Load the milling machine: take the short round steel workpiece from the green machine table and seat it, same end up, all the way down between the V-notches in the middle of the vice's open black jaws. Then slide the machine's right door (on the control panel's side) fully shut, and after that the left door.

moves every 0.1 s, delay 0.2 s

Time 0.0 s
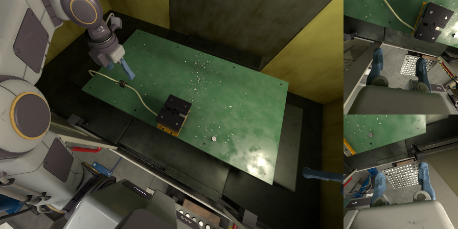C569 R597584235500600500589500455072e544529212 L459579317500600500589500455072e452528259

hold
L504500498
L510500495
L519500491e505497488
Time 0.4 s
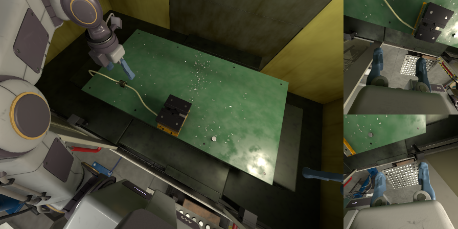C569 R597584235500600500589500455072e544529212 L459579317500600500589500455072e452528259

L526500487
L526500486
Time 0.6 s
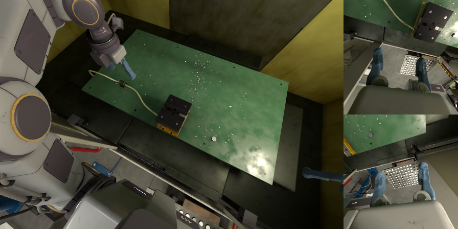C569 R597584235500600500589500455072e544529212 L461579316500600500589500455072e453528257

L523500487
L516500491
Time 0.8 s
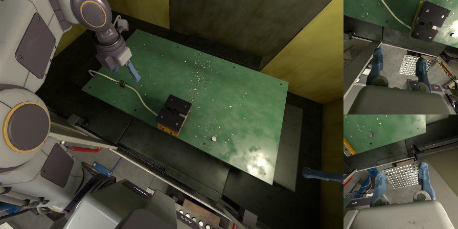C569 R597584235500600500589500455072e544529212 L466579314500600500589500455072e454527255

L509500495
hold
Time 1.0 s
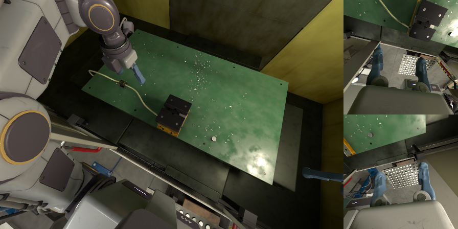C569 R597584235500600500589500455072e544529212 L469579312500600500589500455072e455527253

hold
hold
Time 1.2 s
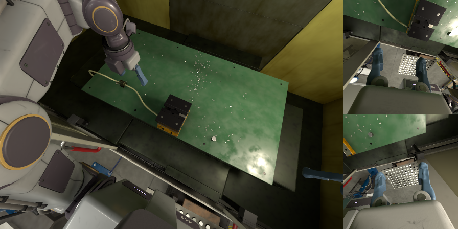C569 R597584235500600500589500455072e544529212 L470579311500600500589500455072e455527253

hold
B502505500
B507517500
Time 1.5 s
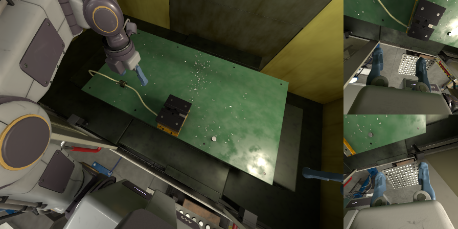C569 R597584235500600500589500455072e544529212 L470579311500600500589500455072e455527253

B514531500
B519541500
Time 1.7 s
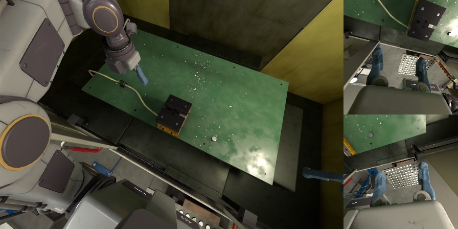C569 R595584237500600500589500455072e542529214 L468579313500600500589500455072e454527255

B519542500
B516535500
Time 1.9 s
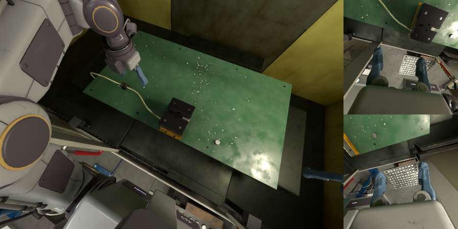C568 R591580241500600500589500454072e538524218 L465575319500600500589500454072e450523260

B510522500
hold
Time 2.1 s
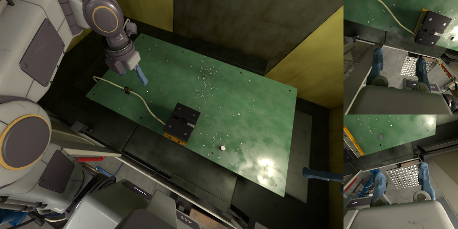C568 R593583240500600500589500455072e541528216 L466578316500600500589500455072e452526257

hold
hold
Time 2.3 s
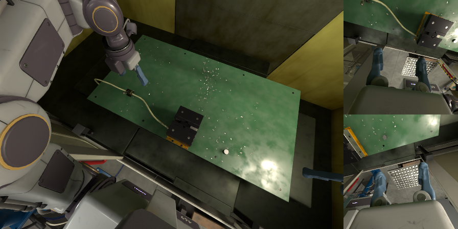C568 R593583238500600500590500455072e540527214 L465578313500600500589500455072e451526255

hold
hold
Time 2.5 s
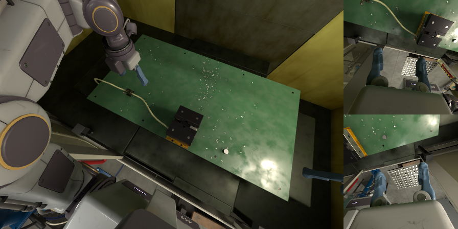C569 R593583238500600500590500455072e540527214 L466578313500600500589500455072e451526255

hold
Re499498497
Re498495489
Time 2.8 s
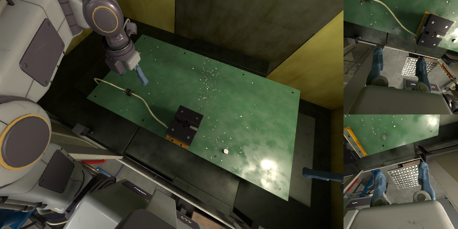C569 R593583238500600500590500456072e540527214 L465578313500600500589500455072e451526255

Re497492482
Re497491478
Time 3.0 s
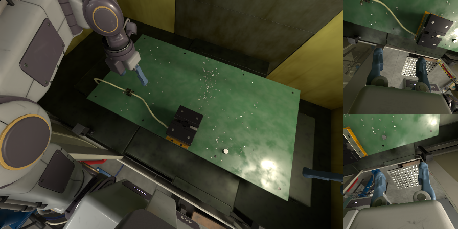C569 R593583238500600500590500455072e540527213 L465578313500600500589500455072e451526255

Re497491477
R500501500500500500482e497492479
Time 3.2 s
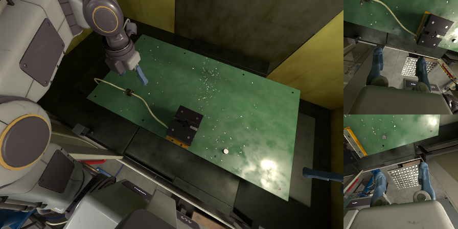C569 R593583238500600500590500455072e540525210 L465578313500600500589500455072e451526255

R497509502e496496490
R495520506e495500503
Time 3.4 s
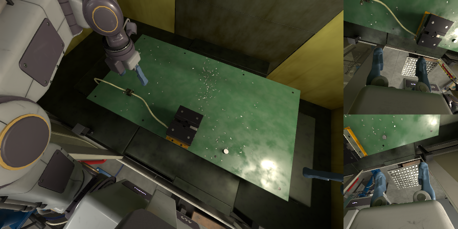C569 R593583238500600500590500455072e539524206 L466578313500600500589500455072e451526255

R492535510
R490547514
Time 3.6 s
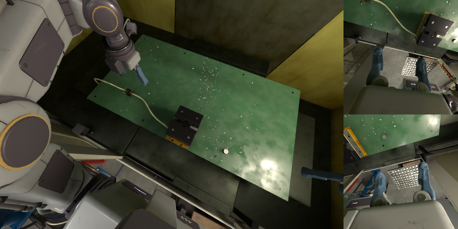C569 R592587239499600500590500455064e539524205 L465578313500600500589500455072e451526255

R488556516
R486560518
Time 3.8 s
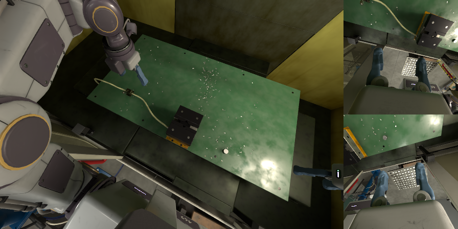C569 R591592241499600500590500455054e538525209 L466578313500600500589500455072e451526255

R486562518
R486562518
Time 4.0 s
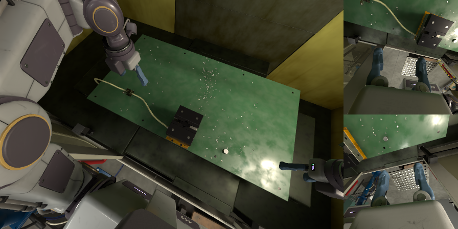C569 R589602243499600499590500455054e538527214 L466578313500600500589500455072e451526255

R486563518
R486563518e512520526
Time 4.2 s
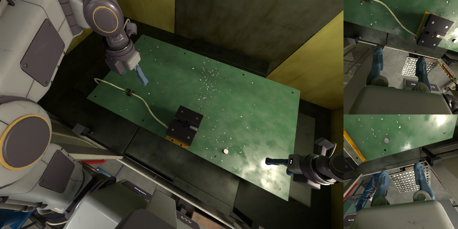C569 R587612246499600499590500456054e538530219 L466578313500600500589500455072e451526255

R485563518e516521524
R485563518e520523522
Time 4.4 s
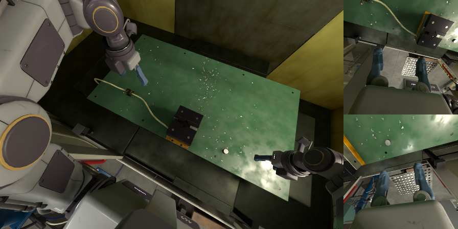C569 R585623249499600499590500456054e540534224 L466578313500600500589500455072e451526255

R485563518e521526523
R486562519e519531525
